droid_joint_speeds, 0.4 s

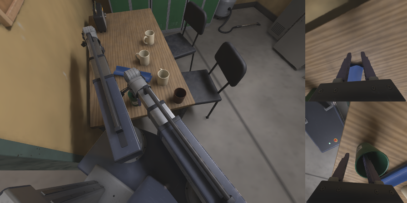R joints -63 62 72 0 -90 93, 293 308 69, 0 0 -100, 50 87 0, 44. L joints 55 124 134 0 -90 -117, 432 707 69, 0 0 -100, 89 47 0, 30. Torso joints 558. Camera 16 35 751, 41 25 -88, 51 -86 0

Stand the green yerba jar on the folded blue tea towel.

[0.00, -0.001, -0.001, 0.00, 0.00, 0.00, 1.00, 0.00, 0.000, 0.000, 0.00, 0.00, 0.00, 0.62, 0.000]
